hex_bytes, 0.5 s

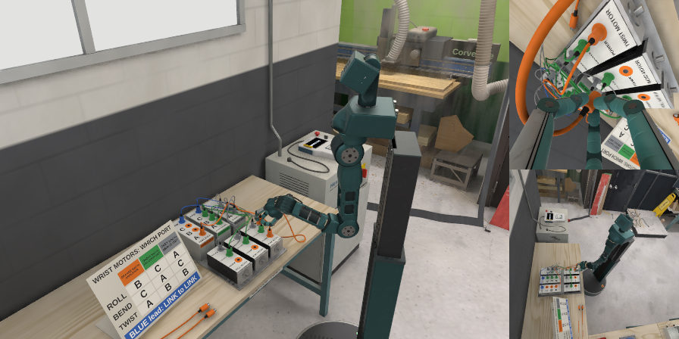R 8 1038 1426, -54 78 32, -36 13 -92, 13, tips 0 -18 153, 7 4 148, -15 9 152. Base. Camera 1252, -1 48 88, 100 2 0

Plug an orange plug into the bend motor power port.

8FB9F199F82284759CFF3800800800800800800800800800800800800
